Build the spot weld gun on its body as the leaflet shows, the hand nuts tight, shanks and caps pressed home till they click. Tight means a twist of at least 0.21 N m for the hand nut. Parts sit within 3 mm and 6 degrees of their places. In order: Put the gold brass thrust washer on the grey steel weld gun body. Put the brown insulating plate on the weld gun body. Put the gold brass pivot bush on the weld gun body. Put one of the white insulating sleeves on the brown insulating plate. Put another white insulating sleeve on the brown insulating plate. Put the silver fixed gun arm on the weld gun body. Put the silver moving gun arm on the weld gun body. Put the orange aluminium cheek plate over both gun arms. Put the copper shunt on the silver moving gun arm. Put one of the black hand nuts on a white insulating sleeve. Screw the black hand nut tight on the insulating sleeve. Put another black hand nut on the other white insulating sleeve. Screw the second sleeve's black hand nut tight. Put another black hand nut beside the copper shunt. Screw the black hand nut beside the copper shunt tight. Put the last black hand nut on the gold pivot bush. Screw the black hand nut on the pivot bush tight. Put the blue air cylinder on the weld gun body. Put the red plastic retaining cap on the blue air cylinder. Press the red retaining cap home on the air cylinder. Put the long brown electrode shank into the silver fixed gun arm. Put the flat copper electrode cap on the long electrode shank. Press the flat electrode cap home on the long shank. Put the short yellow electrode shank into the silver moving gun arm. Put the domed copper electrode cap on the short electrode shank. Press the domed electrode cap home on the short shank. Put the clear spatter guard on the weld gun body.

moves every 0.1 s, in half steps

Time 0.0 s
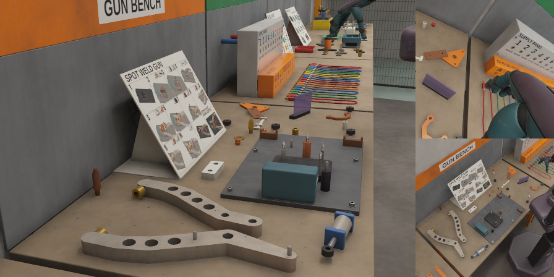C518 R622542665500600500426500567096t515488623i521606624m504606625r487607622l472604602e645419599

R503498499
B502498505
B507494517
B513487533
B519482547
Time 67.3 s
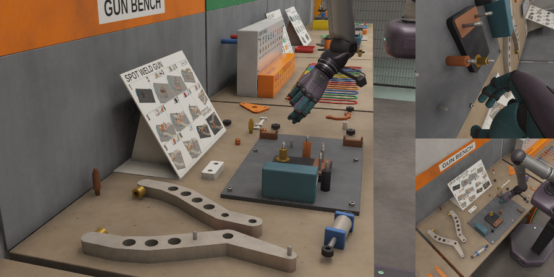C518 R565588580447581525470510405034t515523624i524572625m506572625r490540565l479539559e579457578

R597506613491472461500t500498500i500501500m500501500r500500501l500500501
R603506609493472462500t500506499i500498499m500497499r500500499l500501500e494498602
R604506605493474462500t500498501i500501501m500500501r500500501l500500501e496506588
R607506604493474462500t500505500i500497500m500496500r500500499l500500499e495514576
R607506604493474462500t501510498i499494499m500495499r500500497l501500497e492522568
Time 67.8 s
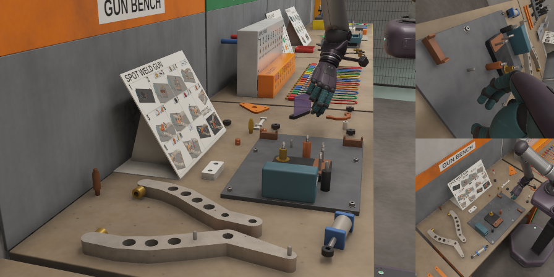C518 R585589601465593512491509401029t515525624i524570625m506569625r490540565l478539559e577457599

R608506602493474462500t500498500i500501500m500501500r500500501l501500500e489532559
R606506601493472462500i500502501e486542553
R606508601493472462500m500504501r500500502l500500502e483552547
R598510596494474464500e481558542
R585516584494478469500m500501500e481564538
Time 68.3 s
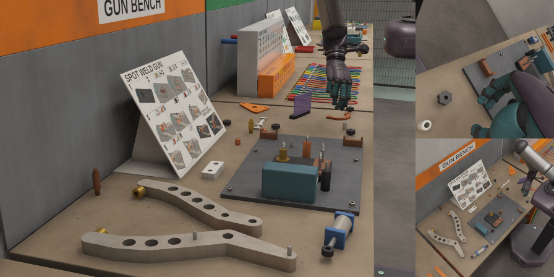C518 R604591618486599503509505401031t515524624i523570626m506570625r490540566l479539559e575465610

R564526563495484476500
R543542541498488484500
R525540522
R513528510
hold
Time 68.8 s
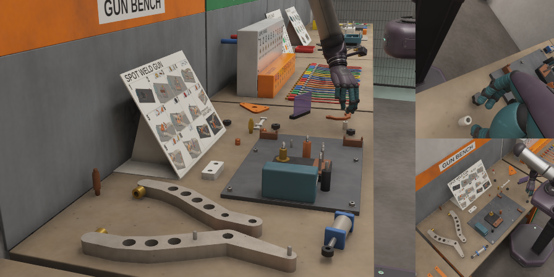C518 R615597629499600500519500402032t515523624i523570626m506570625r490540566l479539559e572476616

hold
hold
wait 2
R502502501
R502518501498500499500
R500534500
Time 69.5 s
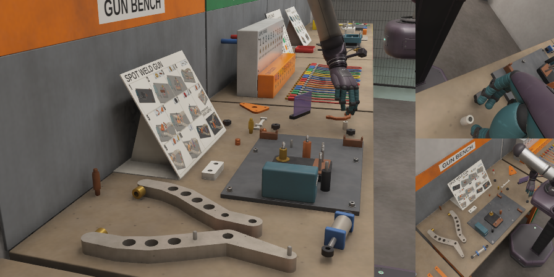C518 R616599629500600500519500402032t515523624i523570626m506570625r490540566l479539559e572477616

R500540500
R500538500
R502538501
R502538501
R503530499
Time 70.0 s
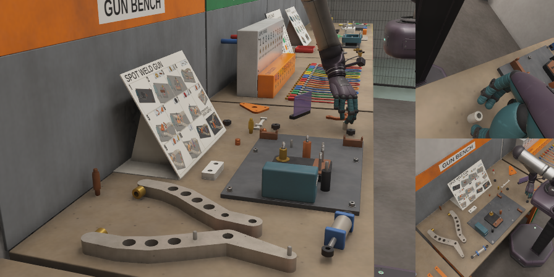C518 R615607629500600500519500402032t515523624i523570626m506570625r490540566l479539559e571484619

hold
hold
hold
hold
Rt500504500i500494499m500495500
R502500501
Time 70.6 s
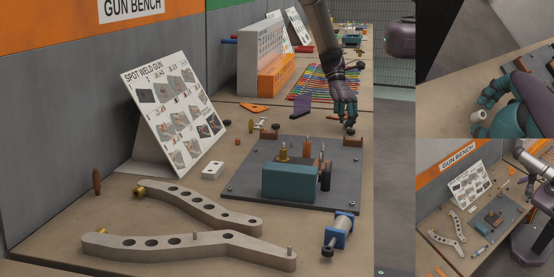C518 R615609629500600500519500402030t515524624i523569626m506570625r490540566l479539559e571486620

Rt500504500i500494500m500495500
Rt500503500i500496500m500495500
Rt500503500i500496500m500495500
Rt500503500i500495500m500495500
Rt500504500i500496500m500495500
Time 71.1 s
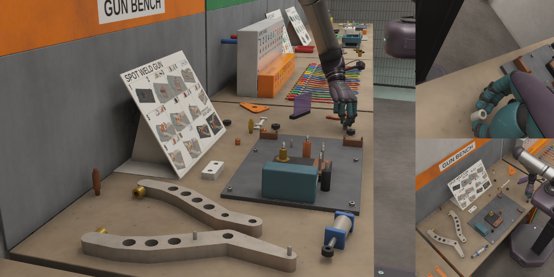C518 R615609629500600500519500402017t515529624i523561625m506561625r490540566l479539559e571486620

Rt500504500i500496500m500495500
Rt500504500i500495500m500495500
Rt500501500i500495500m500495500
Rt500502499i500499499m500499499
Rt501510497i499497498m500497497r500500498l500500499
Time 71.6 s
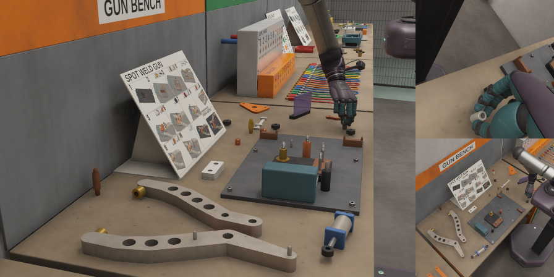C518 R615609629500600500519500402010t515531625i524556626m506556626r490540566l479539559e571486620

Rt501517495i499495498m500495497r500500497l500500497
Rt501518495i499493498m499493497l501500497
Rt501516495i498492497m499492497r500500497
Ri498491496m499491496r500500497l501501498
R503500499l500500498
